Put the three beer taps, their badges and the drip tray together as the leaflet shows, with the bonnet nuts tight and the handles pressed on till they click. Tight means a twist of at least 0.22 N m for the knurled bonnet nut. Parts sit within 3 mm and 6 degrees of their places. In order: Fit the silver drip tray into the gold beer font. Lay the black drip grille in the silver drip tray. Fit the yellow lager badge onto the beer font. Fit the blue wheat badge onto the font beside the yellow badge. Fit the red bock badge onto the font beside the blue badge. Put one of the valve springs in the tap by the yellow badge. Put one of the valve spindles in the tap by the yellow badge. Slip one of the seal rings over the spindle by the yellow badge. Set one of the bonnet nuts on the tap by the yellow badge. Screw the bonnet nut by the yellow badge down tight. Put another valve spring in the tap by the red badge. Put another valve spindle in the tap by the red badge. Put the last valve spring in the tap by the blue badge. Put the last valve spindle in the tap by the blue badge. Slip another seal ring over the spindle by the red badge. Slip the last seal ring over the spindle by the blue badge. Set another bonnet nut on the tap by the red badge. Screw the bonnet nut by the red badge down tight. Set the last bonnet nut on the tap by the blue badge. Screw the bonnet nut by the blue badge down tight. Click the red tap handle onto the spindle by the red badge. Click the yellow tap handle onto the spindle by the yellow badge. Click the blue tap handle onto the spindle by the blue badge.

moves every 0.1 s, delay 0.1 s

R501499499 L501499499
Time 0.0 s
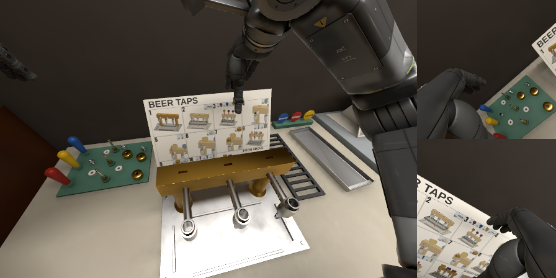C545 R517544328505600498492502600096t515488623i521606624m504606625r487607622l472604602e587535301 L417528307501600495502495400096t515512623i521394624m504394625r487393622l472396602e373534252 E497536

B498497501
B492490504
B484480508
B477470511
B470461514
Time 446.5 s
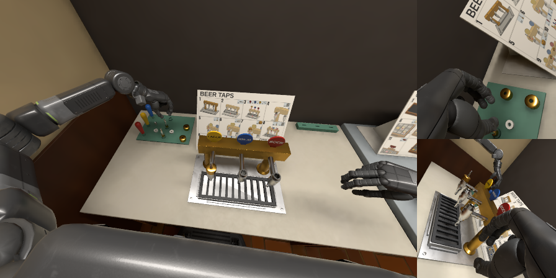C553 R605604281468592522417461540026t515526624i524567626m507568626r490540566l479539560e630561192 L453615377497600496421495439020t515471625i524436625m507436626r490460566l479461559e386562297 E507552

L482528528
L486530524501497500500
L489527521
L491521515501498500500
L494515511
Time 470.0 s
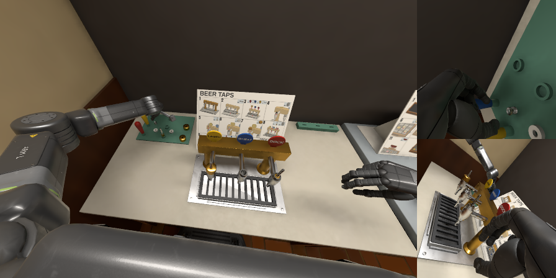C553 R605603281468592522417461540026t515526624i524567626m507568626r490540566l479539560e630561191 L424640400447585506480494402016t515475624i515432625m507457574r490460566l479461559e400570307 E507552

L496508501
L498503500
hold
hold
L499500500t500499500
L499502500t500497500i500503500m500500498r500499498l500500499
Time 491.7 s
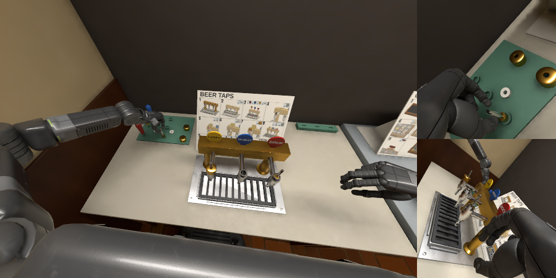C553 R605604281468592522417461540026t515526624i524567626m507568626r490540566l479539560e630561192 L439640377498600495460495409006t515469624i515438626m506457574r490460566l478461559e383563293 E507552

Lt500496500i501506500
Lt500496500i501507499
Lt499499500i500504499
L500500500t500495498i501506498m500500499r500500499
Lt500492497i501508497m500500497r500500497l501500497
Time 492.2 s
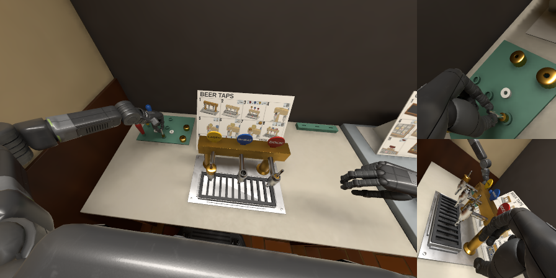C553 R605604281468592522417461540026t515526624i524567626m507568626r490540566l479539560e630561192 L439640377499600495460495409000t515465625i516445626m506457574r490460566l478461559e383563293 E507552

Lt501492497
Lt501492498m500500497r500500497
Lm500500497r500500497l500500498
Lm500500497l500500498
Lm500500497r500500497l500499498
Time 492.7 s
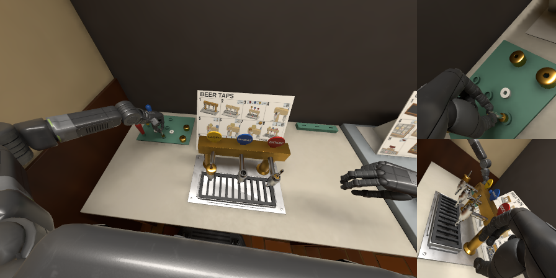C553 R605604281468592522417461540026t515526624i524567626m507568626r490540566l479539560e630561192 L439640377499600495460495409000t515464624i516446626m506456570r490460562l479461556e383563293 E507552

hold
Lm500500497r500499498l500499498
hold
hold
Lm500499499r500499499l500499499
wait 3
L500498500
L499496500
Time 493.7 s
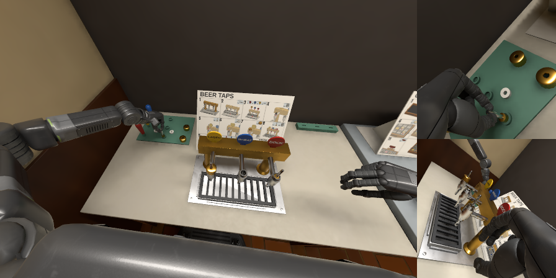C553 R605604281468592522417461540026t515526624i524567626m507568626r490540566l479539560e630561192 L439640377498600495460495409000t515464624i516446626m506455565r490459558l478458552e383563293 E507552

L499493501
L499492501
L500491500
L500491499
L500491500
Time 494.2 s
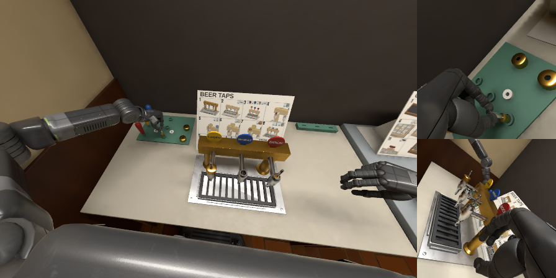C553 R605604281468592522417461540026t515526624i524567626m507568626r490540566l479539560e630561192 L439637377499600495460495409000t515464624i516446626m506455565r490459558l478458552e383562292 E507552

L499491501
L499492501
L499493500
L500495500
L500496501
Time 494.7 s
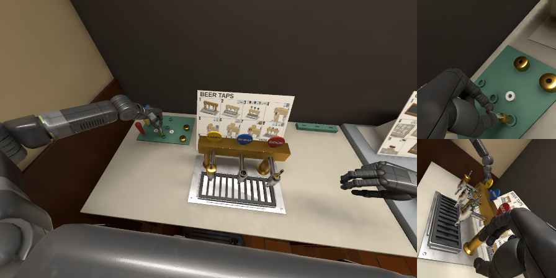C553 R605604281468592522417461540026t515526624i524567626m507568626r490540566l479539560e630561192 L439634377499600495460495409000t515464624i516446626m506455565r490459558l478458552e382561292 E507552

hold
hold
hold
L502493499t502492498i501507498r499499500
L504485498500501500500
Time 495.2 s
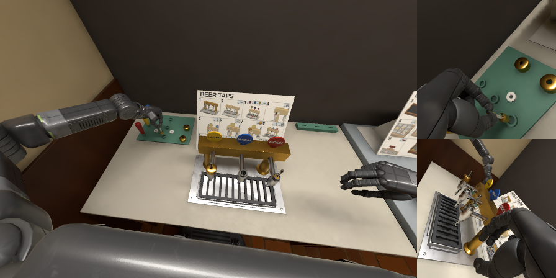C553 R605604281468592522417461540026t515526624i524567626m507568626r490540566l479539560e630561192 L439633377498600495460495409000t515464624i516446626m506455565r490459558l478458552e382561292 E507552

L506477496500502500500
L508473495499503500500
L511471493499504500500
L514469491500506500500
L518470488500508500500
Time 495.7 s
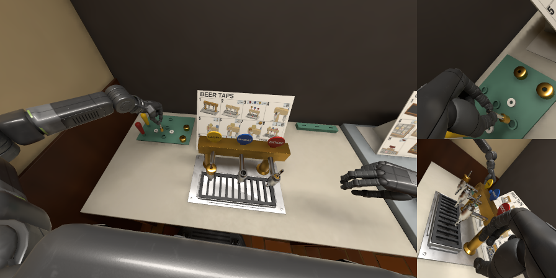C553 R605604281468592522417461540026t515526624i524567626m507568626r490540566l479539560e630561192 L443622375498600495456495410000t516464624i516445626m506455565r489458558l478458552e381558291 E507552

L521472485500510500500e499488500
L523474483499511500500
L524476481499511500500
L525477480499511500500
L524479479500511500500
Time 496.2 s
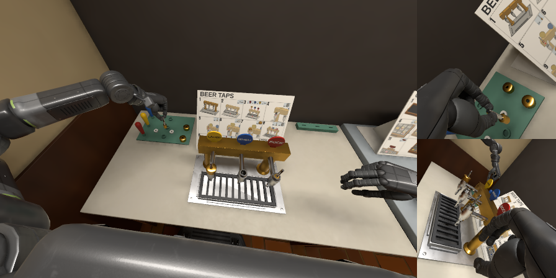C553 R605604281468592522417461540026t515526624i524567626m507568626r490540566l479539560e630561192 L454608367497600495442495418000t516464624i516445626m506455565r489458558l478458552e381553291 E507552

L525478477500512499500
L524478476500513499500
L523479475499513500500
L522479475499513500500
L522481474499513500500
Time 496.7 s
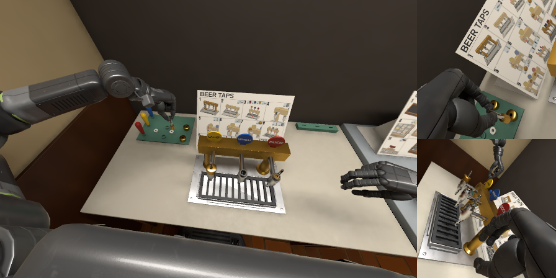C553 R605604281468592522417461540026t515526624i524567626m507568626r490540566l479539560e630561192 L467598355497600496427495432000t516464624i516445626m506455565r489458558l478458552e381550292 E507552

L521483473500513500500
L521485473500513500500e504492505
L521488473500512500500
L523489472499512499500
L524491470499511499500
